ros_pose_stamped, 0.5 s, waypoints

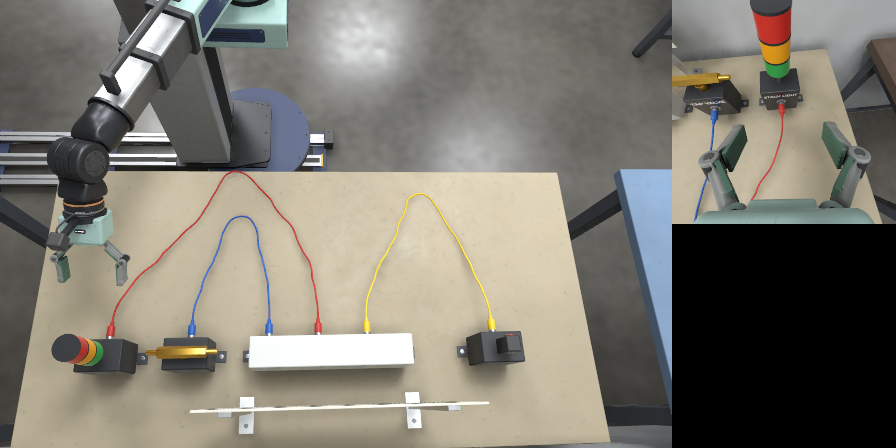R -195 -764 162, -5 -74 -67, -100 7 1, 92. Camera 189 -983 1073, 7 34 -94, 100 -2 6
pose: {position: {x: -0.1949, y: -0.7638, z: 0.1622}, orientation: {x: 0.626, y: -0.667, z: 0.274, w: 0.298}}
gripper: {position: 0.0915}

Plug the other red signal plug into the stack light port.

pose: {position: {x: -0.1953, y: -0.7539, z: 0.1752}, orientation: {x: 0.626, y: -0.666, z: 0.275, w: 0.298}}
gripper: {position: 0.0955}
